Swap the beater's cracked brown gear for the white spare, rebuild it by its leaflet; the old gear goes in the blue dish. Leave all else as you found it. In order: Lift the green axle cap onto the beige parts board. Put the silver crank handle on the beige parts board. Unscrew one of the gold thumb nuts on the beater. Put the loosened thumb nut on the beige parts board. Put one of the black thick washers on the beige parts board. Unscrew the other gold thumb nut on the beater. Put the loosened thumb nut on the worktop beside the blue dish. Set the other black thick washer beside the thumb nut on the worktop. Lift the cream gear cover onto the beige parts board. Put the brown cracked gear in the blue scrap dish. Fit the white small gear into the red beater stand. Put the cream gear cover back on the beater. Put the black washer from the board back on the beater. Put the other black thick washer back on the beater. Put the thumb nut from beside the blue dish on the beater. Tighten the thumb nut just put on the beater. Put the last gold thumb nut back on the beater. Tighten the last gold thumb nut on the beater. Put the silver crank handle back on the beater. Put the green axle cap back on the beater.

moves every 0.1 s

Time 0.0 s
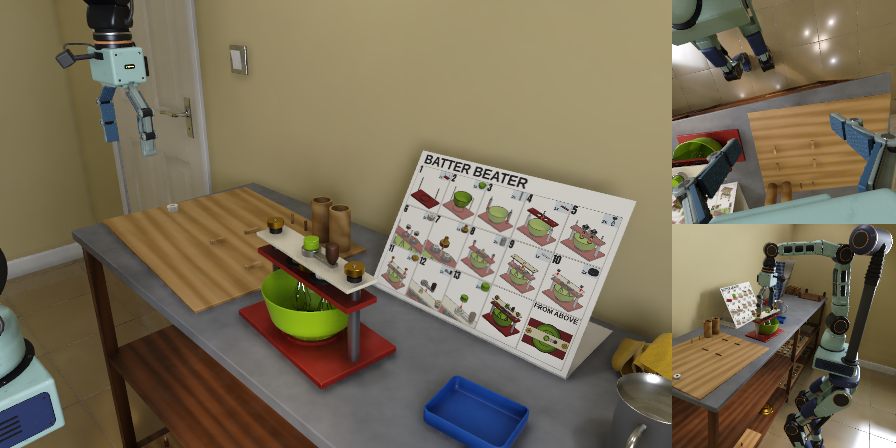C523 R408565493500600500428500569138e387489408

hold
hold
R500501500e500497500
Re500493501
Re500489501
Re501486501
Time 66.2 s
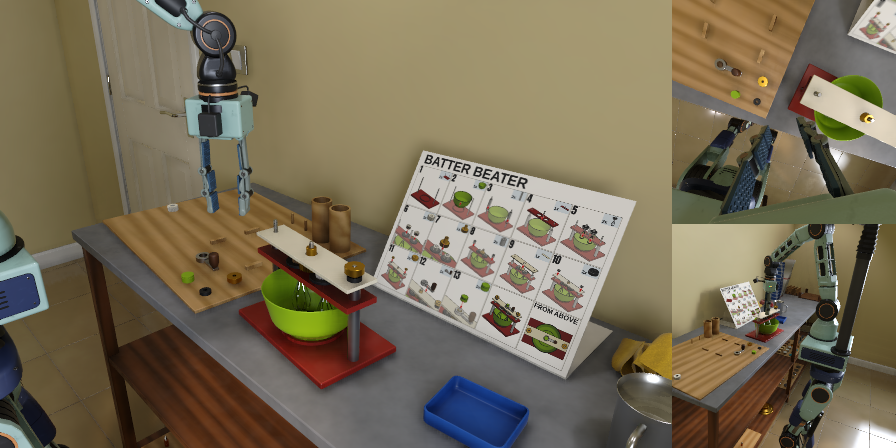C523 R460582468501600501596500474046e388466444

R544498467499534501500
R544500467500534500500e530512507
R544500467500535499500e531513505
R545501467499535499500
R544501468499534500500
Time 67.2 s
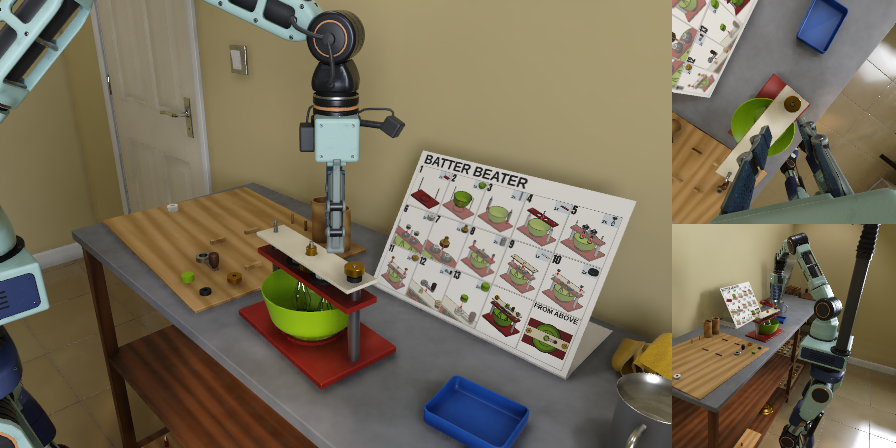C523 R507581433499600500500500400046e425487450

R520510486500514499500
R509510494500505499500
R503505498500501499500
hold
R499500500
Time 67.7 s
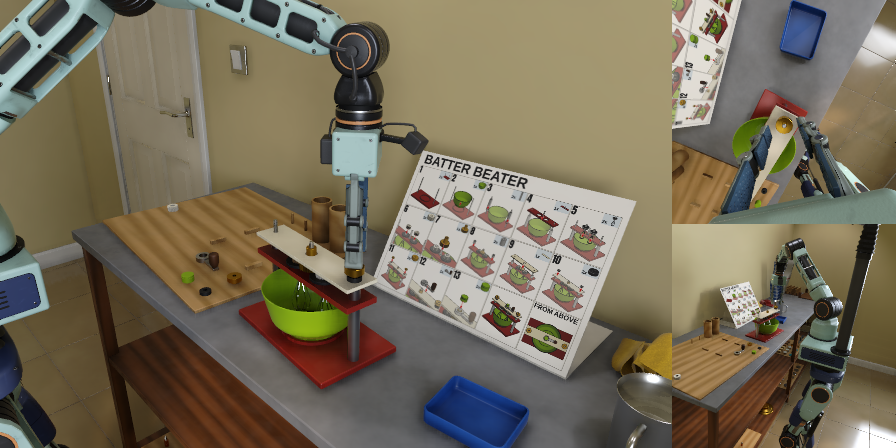C523 R513585429500600500486500401046e431492449

hold
R500504500
R500511500
R499516501
R499515501
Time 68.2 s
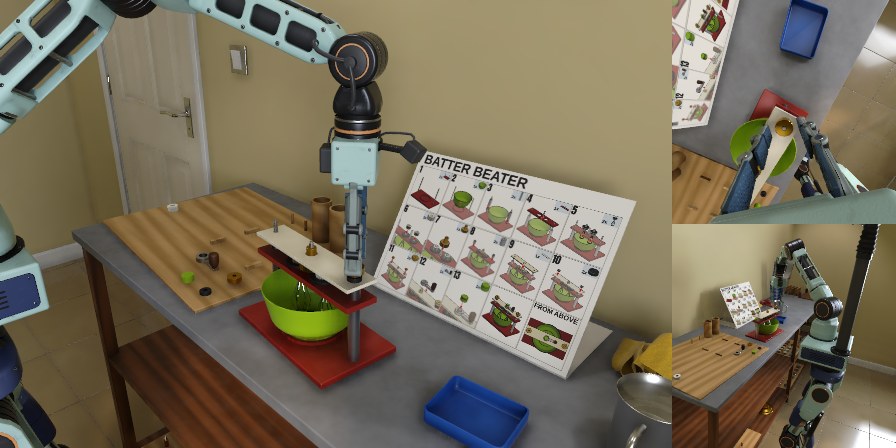C523 R513589429500600500487500401046e431493450

R500509501
R500504500
hold
hold
R500499500500500500460
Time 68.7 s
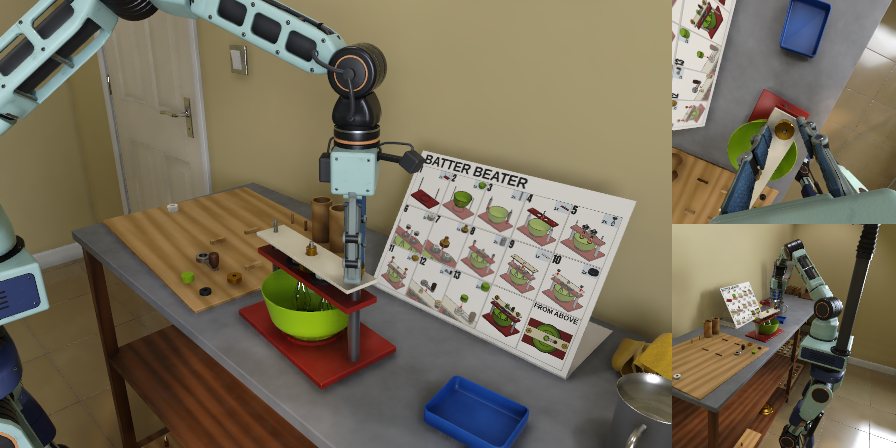C523 R513591429500600500487500401046e432493450

R500499500500500500460
R500500500500500500460
R500500500500500500461
hold
hold
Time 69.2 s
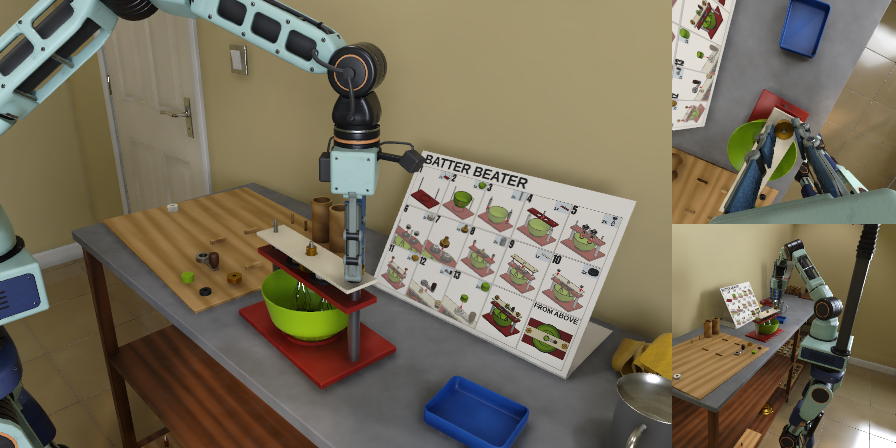C523 R513591429500600500487500401030e432493450

hold
hold
R500500501500478500500
R500500501500456500500
R500500501500447500500
R500500501500447500500
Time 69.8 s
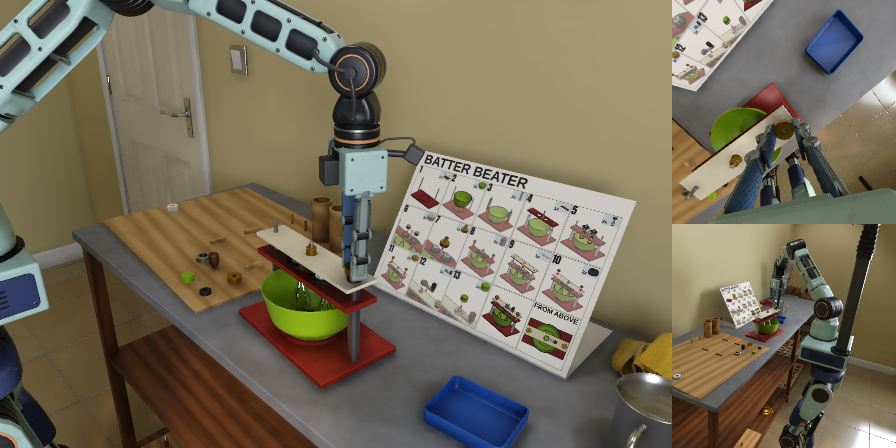C523 R513591429500600500538499407030e431492447

R500500501501447500500
R500500501501446500500
R500500501501446500500
R500500501501446500500
R500500501501447500500
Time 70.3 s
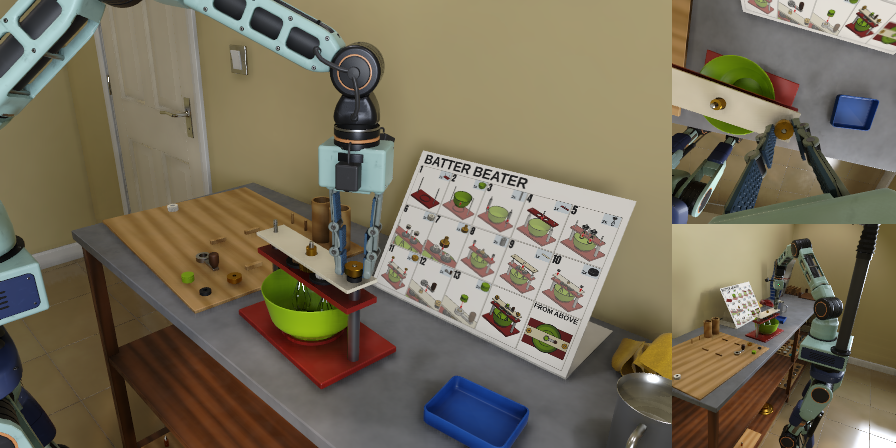C523 R513591429500600499598500481030e431490440

R500500501501447500500e499497482
R500500501501447500500
R500500501501447500500
R500500501501447500500
R500500501501446500500
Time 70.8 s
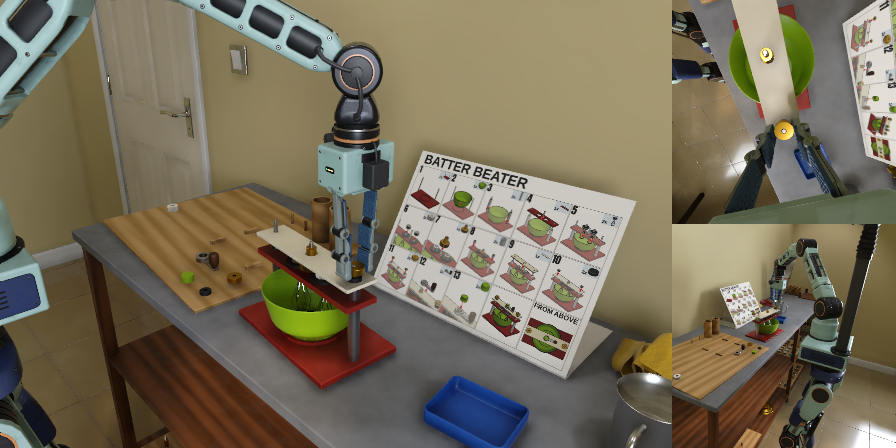C523 R513591429500600499576500565030e431489432

R500500501501447500500
R500500501501447500500
R500500501501447500500
R500500501501447500500
R500500501501447500500
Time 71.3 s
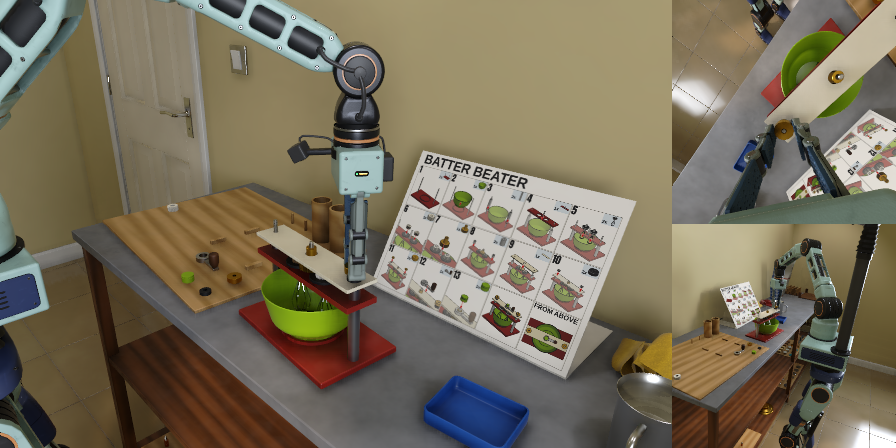C523 R513591429500600499476501597030e431489425

R500500501501447500500
R500500501501447500500
R500500501501447500500
R500500501501446500500
R500500501501447500500e501504483
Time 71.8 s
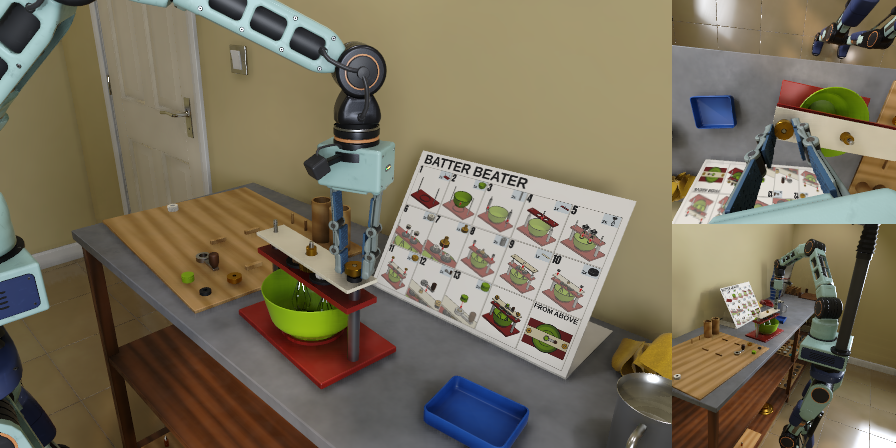C523 R513591429500600500406500533030e431489419

R500500500501447500500
R500500500501447500500
R500499500500447500500
R500499500500446500500
R500499500500446500500
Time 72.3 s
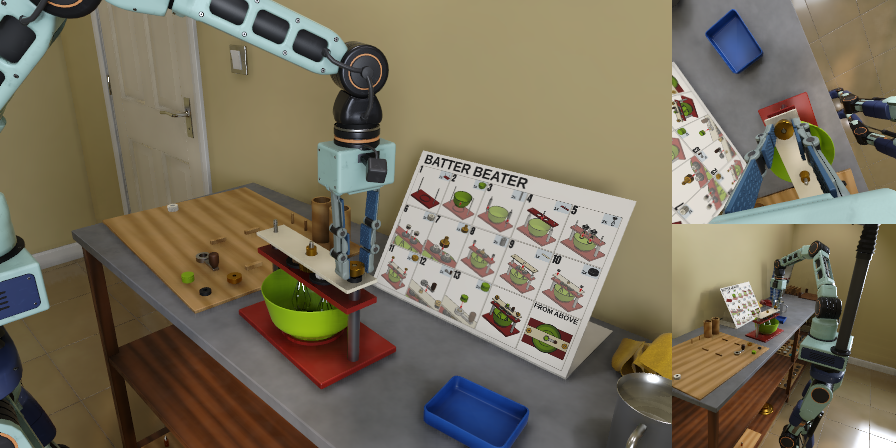C523 R513591429500600500421500438030e432492411

R500499500501446500500
R500499500501447500500
R500499500500450500500
R500499500500460500500e501506487
R500499500501473500500
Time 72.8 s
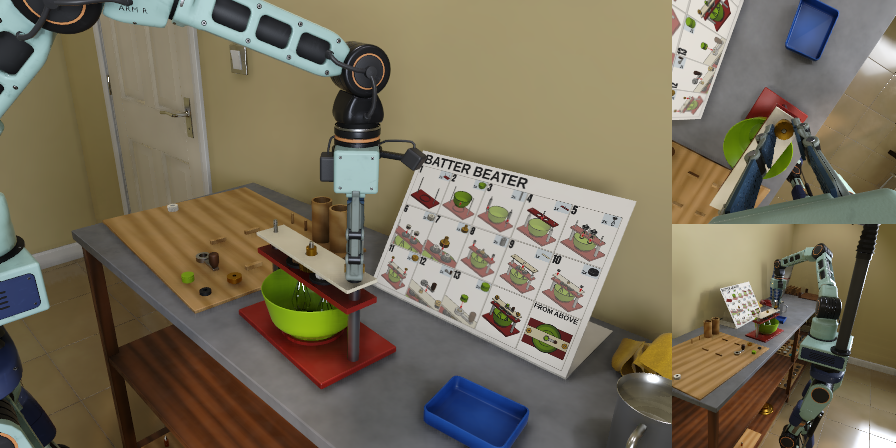C523 R513591429500600499502499400030e433495404

R500499500501486500500
hold
hold
R500499500500500500515
R500499500500500500513
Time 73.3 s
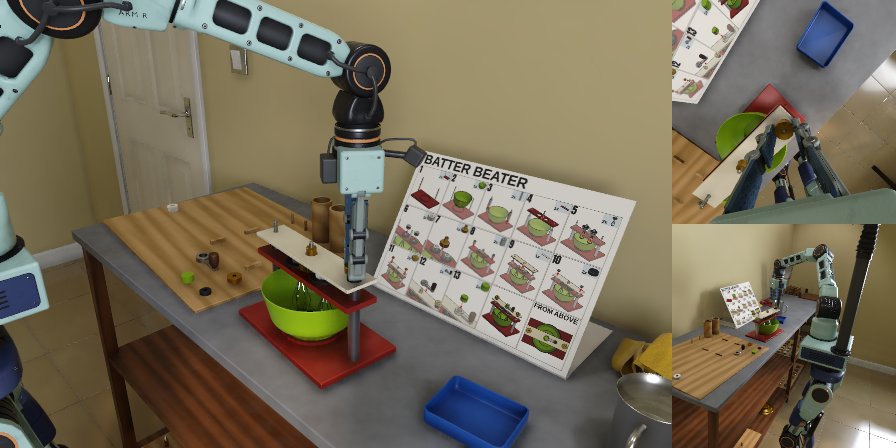C523 R513591429500600499514499401031e433496403

hold
hold
hold
hold
R500501500500523500500
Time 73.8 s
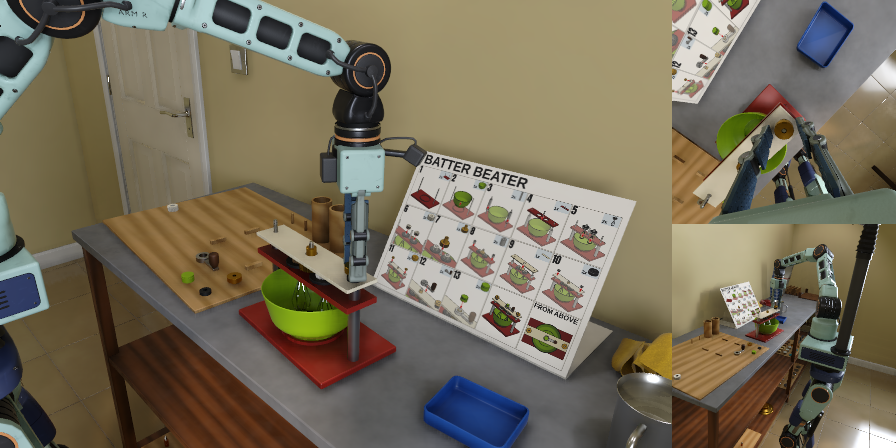C523 R513591429500600500511500401043e433496403

R500501500500546500500
R500500501500555500500
R499499500500555500500
R500499500500556500500
R500500500500556500500
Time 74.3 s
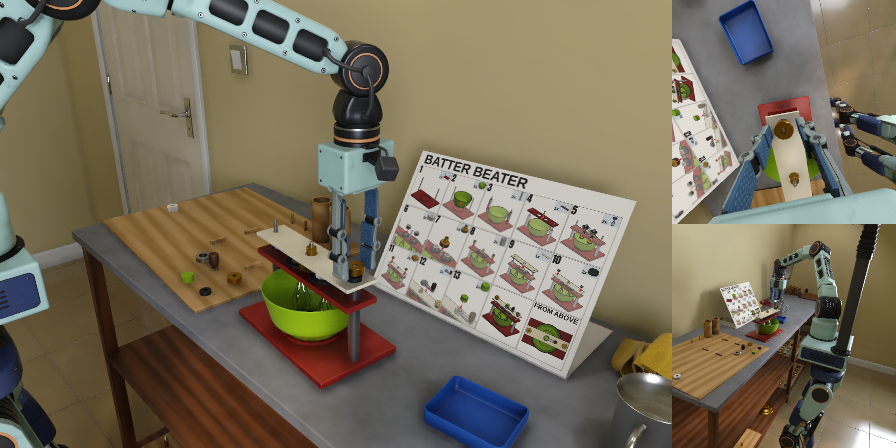C523 R513591429500600500420500440043e432492410

R500500501500555501500
R500500500500555501500
R500500500499555500500
R500500500499555500500
R500499500500555500500e499498510
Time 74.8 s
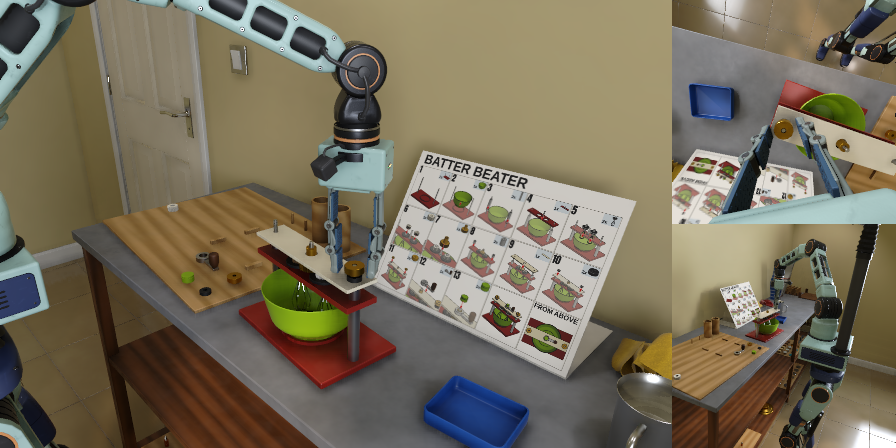C523 R513591429500600500408500539043e431489418

R500500500500555501500
R500500500500555501500
R500500501500554500500
R500500500500555500500
R500500499500555501500
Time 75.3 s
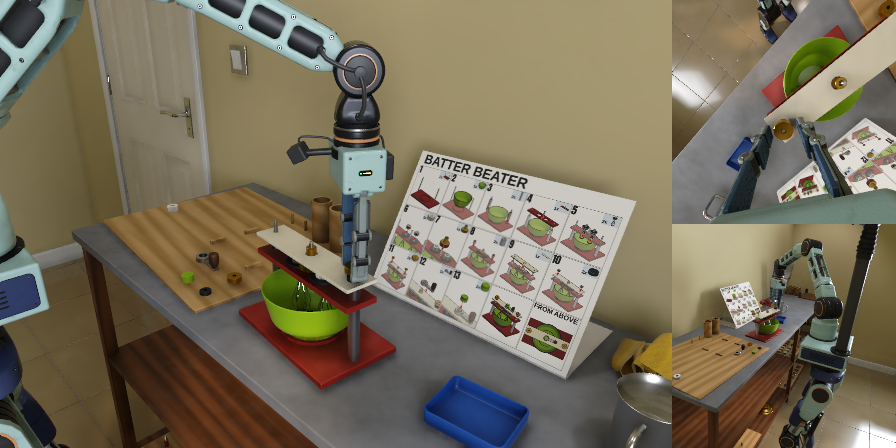C523 R513591429500600500486500599043e431489425

R500500500500556501500
R500500500499556500500
R500500500499555500500
R500500500500555500500
R500500500500555501500
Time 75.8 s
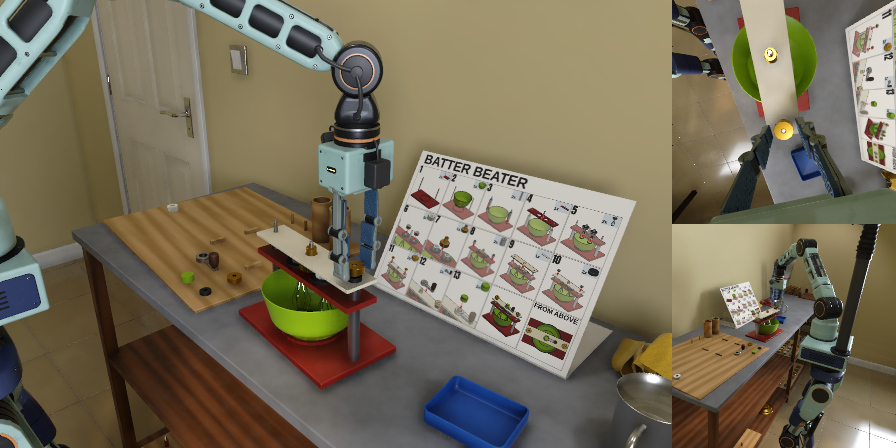C523 R513591429500600500572500569043e431489433

R499500500500555501500
R500500500500556500500e500501511
R500500500499556500500
R500500500499556500500
R500501501500556500500
